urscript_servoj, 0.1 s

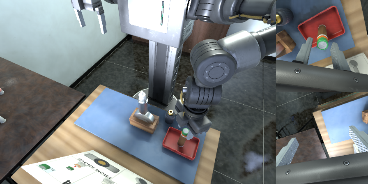R joints 128 20 -84 124 -84 40 -162, 370 -113 356, 0 0 -100, 0 100 0, 110. L joints 117 48 -128 114 -67 9 117, 471 363 133, 0 0 -100, 57 82 0, 40. Torso joints 690. Camera 761 380 623, -54 -40 -74, -55 83 -4
servoj([2.2351, 0.3488, -1.4699, 2.1656, -1.4587, 0.6969, -2.8220]) # right
rq_move(0) # right
servoj([2.0435, 0.8382, -2.2326, 1.9957, -1.1766, 0.1641, 2.0465]) # left
rq_move(162) # left
set_torso([0.690])

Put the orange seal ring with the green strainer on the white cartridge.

servoj([2.2354, 0.3486, -1.4692, 2.1665, -1.4584, 0.6972, -2.8205]) # right
servoj([2.0195, 0.8415, -2.2356, 1.9912, -1.1642, 0.1418, 2.0403]) # left
